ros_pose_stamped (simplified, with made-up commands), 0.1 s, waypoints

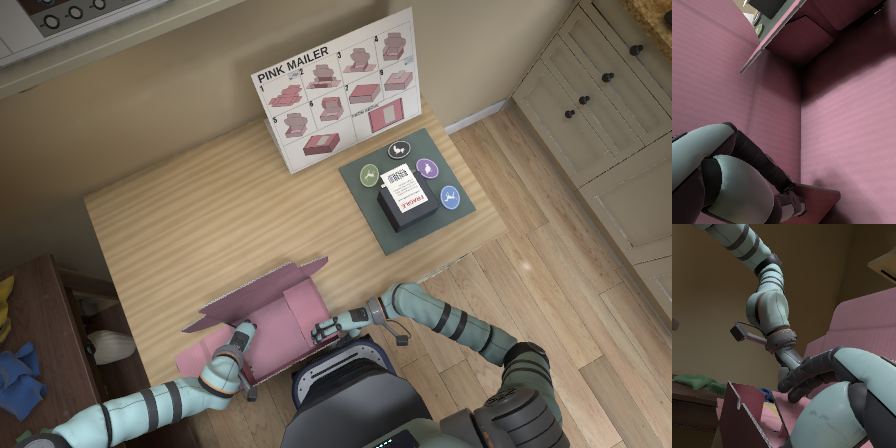R 265 -34 956, -21 78 -59, 46 62 64, 59, tips 13 4 105, 18 75 105, 4 76 105. L 370 136 922, 17 14 -98, -65 76 0, 0, tips 12 -33 104, 14 -42 105, 5 -38 53. Base. Camera 262 -54 1940, 24 -12 -96, -45 -89 0
right_pose: {position: {x: 0.2645, y: -0.0340, z: 0.9564}, orientation: {x: -0.169, y: -0.876, z: -0.404, w: 0.200}}
right_gripper: {position: 0.0585}
right_thumb: {thumb_x: 0.0128, thumb_y: 0.0041, thumb_z: 0.1046}
right_index: {index_x: 0.0177, index_y: 0.0748, index_z: 0.1050}
right_middle: {middle_x: 0.0036, middle_y: 0.0756, middle_z: 0.1053}
left_pose: {position: {x: 0.3704, y: 0.1358, z: 0.9220}, orientation: {x: -0.342, y: 0.933, z: 0.036, w: 0.104}}
left_gripper: {position: 0.0000}
left_thumb: {thumb_x: 0.0120, thumb_y: -0.0332, thumb_z: 0.1039}
left_index: {index_x: 0.0143, index_y: -0.0416, index_z: 0.1050}
left_middle: {middle_x: 0.0053, middle_y: -0.0379, middle_z: 0.0530}
base: {forward: 0.0000, left: 0.0000, turn_left: 0.000}

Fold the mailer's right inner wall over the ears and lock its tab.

right_pose: {position: {x: 0.2649, y: -0.0352, z: 0.9553}, orientation: {x: -0.175, y: -0.881, z: -0.388, w: 0.205}}
right_thumb: {thumb_x: 0.0128, thumb_y: 0.0038, thumb_z: 0.1046}
right_index: {index_x: 0.0177, index_y: 0.0750, index_z: 0.1050}
right_middle: {middle_x: 0.0034, middle_y: 0.0750, middle_z: 0.1049}
left_pose: {position: {x: 0.3708, y: 0.1350, z: 0.9200}, orientation: {x: -0.335, y: 0.936, z: 0.038, w: 0.102}}
left_thumb: {thumb_x: 0.0200, thumb_y: -0.0698, thumb_z: 0.0803}
left_index: {index_x: 0.0225, index_y: -0.0063, index_z: 0.0788}
left_middle: {middle_x: 0.0053, middle_y: -0.0379, middle_z: 0.0529}
base: {forward: 0.0000, left: 0.0007, turn_left: 0.000}
